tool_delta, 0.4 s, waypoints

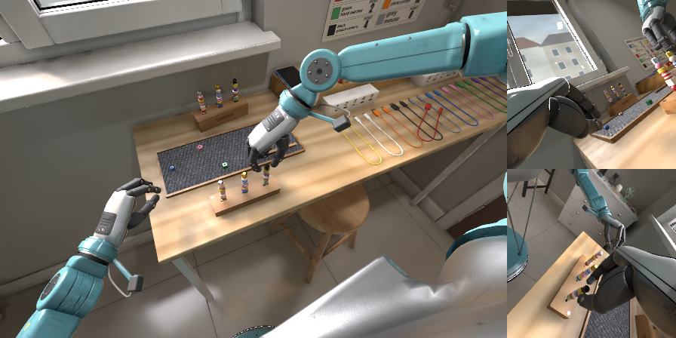R 29 430 333, 2 100 -1, -93 1 -36, 11, tips 15 28 124, 15 66 125, 6 43 74. L -224 474 283, 32 59 74, 0 78 -62, 2, tips 15 -38 124, 21 -55 125, 4 -56 125. Base. Camera 529, 0 80 60, 100 0 0

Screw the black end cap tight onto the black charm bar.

R500500500500500436499t500500500i500500500m500500500 L500500500500500500499t500500500i500500500m500500500 B500500500
